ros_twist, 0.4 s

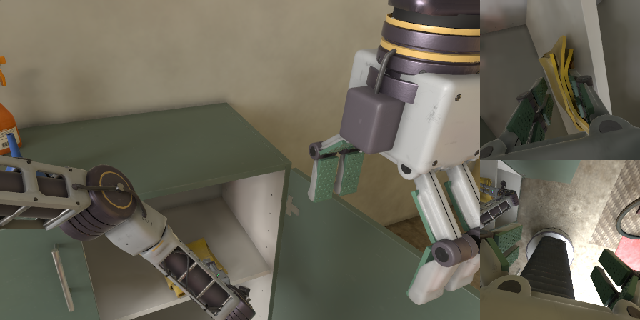R 507 29 1100, 0 0 -100, 0 -100 0, 112. L 528 557 516, 1 93 -38, -1 -38 -93, 36. Camera 298 -136 1306, 37 78 -50, 91 -41 4

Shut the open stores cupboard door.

right_twist: {linear: {x: 0.000, y: 0.000, z: 0.000}, angular: {x: 0.00, y: 0.00, z: 0.00}}
right_gripper: {position: 0.112}
left_twist: {linear: {x: -0.001, y: -0.091, z: 0.022}, angular: {x: -0.04, y: 0.00, z: 0.00}}
left_gripper: {position: 0.036}
